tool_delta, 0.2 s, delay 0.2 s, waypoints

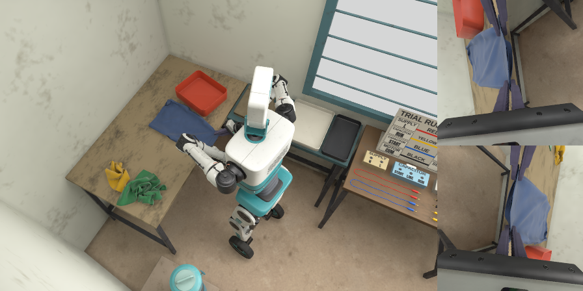R -85 1778 1166, -75 63 21, -57 -77 31, 7. L -155 1780 1033, -56 63 54, 56 77 -30, 7. Base. Camera 2596, -4 85 52, 100 4 0

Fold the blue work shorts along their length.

R519517485510500502493 L489483479490500498501 B500500500
